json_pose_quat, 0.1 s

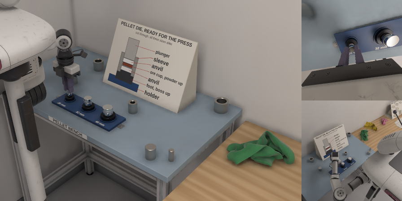R 552 162 69, 0 1 -100, 0 -100 -1, 18. Base. Camera -449 -1058 992, 66 52 -54, 62 -79 0
{"arm": {"position": [0.552, 0.162, 0.069], "rotation": [0.005, -1.000, -0.001, -0.001], "gripper": 0.018}, "base": [0.000, 0.000, 0.000]}

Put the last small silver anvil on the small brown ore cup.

{"arm": {"gripper": 0.033}}
